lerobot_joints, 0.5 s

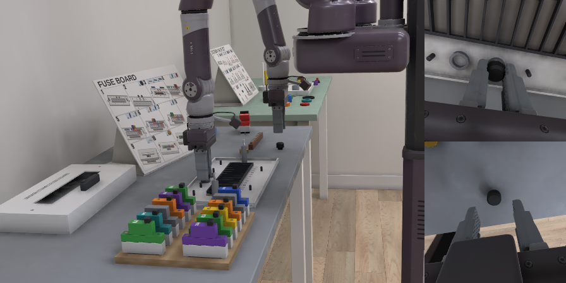R joints 18 46 39 109 0 -14 -25, 295 -264 71, 0 0 -100, 14 -99 0, 46. L joints -12 58 32 89 1 1 18, 386 122 28, 0 0 -100, -14 99 0, 23. Torso joints 852. Base. Camera -179 1367 427, 39 -89 -22, -92 -38 -6
{"right_j1.pos": 17.7, "right_j2.pos": 45.7, "right_j3.pos": 39.2, "right_j4.pos": 108.9, "right_j5.pos": -0.2, "right_j6.pos": -13.9, "right_j7.pos": -25.4, "right_grip.pos": 49, "left_j1.pos": -11.6, "left_j2.pos": 58.3, "left_j3.pos": 32.4, "left_j4.pos": 88.5, "left_j5.pos": 1.3, "left_j6.pos": 0.8, "left_j7.pos": 18.3, "left_grip.pos": 24, "t1.pos": 852.4, "forward.pos": 0.0, "left.pos": 0.0, "turn_left.pos": 0.0}

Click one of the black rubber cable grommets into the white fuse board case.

{"right_j1.pos": 17.7, "right_j2.pos": 45.7, "right_j3.pos": 39.2, "right_j4.pos": 108.9, "right_j5.pos": -0.3, "right_j6.pos": -13.8, "right_j7.pos": -25.4, "right_grip.pos": 49, "left_j1.pos": -11.7, "left_j2.pos": 58.4, "left_j3.pos": 32.6, "left_j4.pos": 88.3, "left_j5.pos": 1.7, "left_j6.pos": 0.6, "left_j7.pos": 18.1, "left_grip.pos": 0, "t1.pos": 852.4, "forward.pos": 0.0, "left.pos": 0.0, "turn_left.pos": 0.0}
